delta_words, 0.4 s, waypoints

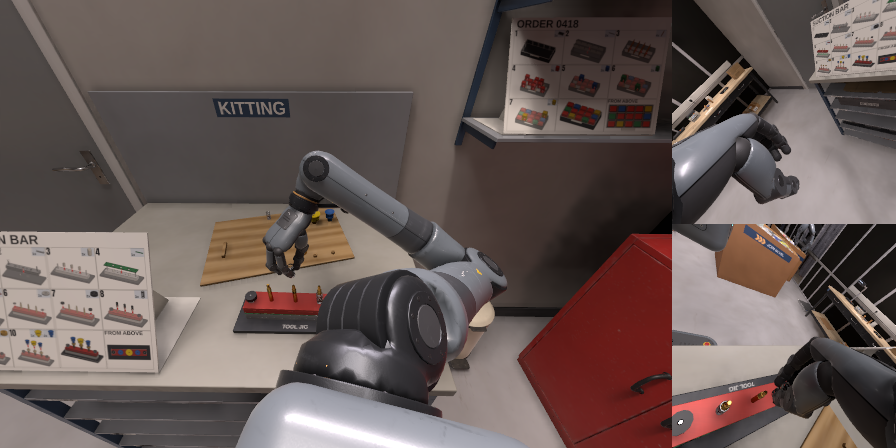R -99 399 376, 0 100 1, -73 1 -69, 6, tips 16 35 124, 24 57 125, 6 59 124, -14 43 56. L -456 287 -292, 0 100 0, 87 0 -49, 32, tips 17 -22 124, 26 -71 124, 6 -71 124, -13 -40 67. Base. Head -77 36. Camera 1416, 0 59 80, 100 0 0

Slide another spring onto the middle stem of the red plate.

R right 1 down 8 near 10 ccw 6 close 6t502511497i499494498m500496498r500500500 L right 0 close 1t500500500i500500500m500500500r500500499 B500500500
